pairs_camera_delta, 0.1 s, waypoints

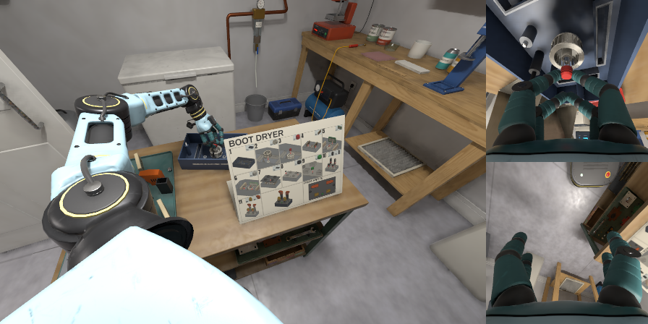R 414 200 210, 0 67 75, -74 -50 45, 112, tips 19 -66 131, 19 66 131, -19 66 131, -19 -66 131. L -108 -83 764, 43 70 56, 31 -70 64, 12, tips 19 13 130, 19 -15 131, -19 -6 128, -19 6 128. Base. Head 42 48. Camera 604, 0 -67 -75

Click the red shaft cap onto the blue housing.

R: position x=-1 y=+0 z=-1 rotation rx=+0.1 ry=+0.0 rz=+0.0 | L: position x=+0 y=+4 z=+6 rotation rx=+0.4 ry=-0.2 rz=-0.1 grip=-11 thumb thumb_x=+0 thumb_y=-13 thumb_z=-6 index index_x=+0 index_y=+23 index_z=-11 middle middle_x=+0 middle_y=+13 middle_z=-7 ring ring_x=+0 ring_y=-13 ring_z=-7 | base forward=+0 left=+0 turn_left=+0.0 | head pan=-0.5 tilt=+0.0
